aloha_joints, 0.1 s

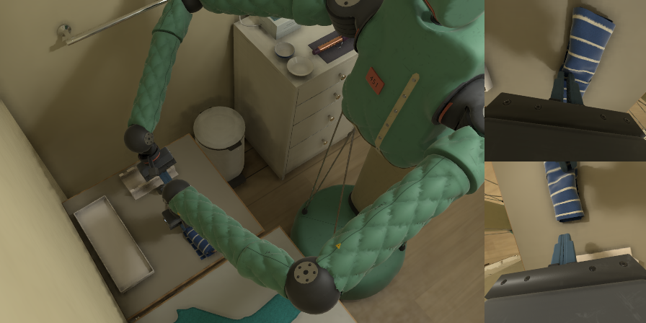R joints 63 60 -87 101 98 -65 -53, 686 -304 859, -16 41 -90, 98 1 -18, 0. L joints 81 9 -112 87 81 -67 -8, 713 -162 830, 0 0 -100, -100 0 0, 7. Torso joints 795. Base. Camera 908 455 2224, -29 -44 -85, -84 55 0
[1.414, 0.149, -1.947, 1.516, 1.418, -1.167, -0.138, 0.07, 1.108, 1.039, -1.521, 1.771, 1.717, -1.136, -0.933, 0.00, 0.795, 0.000, 0.000, 0.000]

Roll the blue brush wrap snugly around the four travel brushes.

[1.413, 0.148, -1.946, 1.508, 1.420, -1.167, -0.145, 0.08, 1.108, 1.039, -1.521, 1.771, 1.717, -1.136, -0.933, 0.04, 0.794, 0.000, 0.000, 0.000]
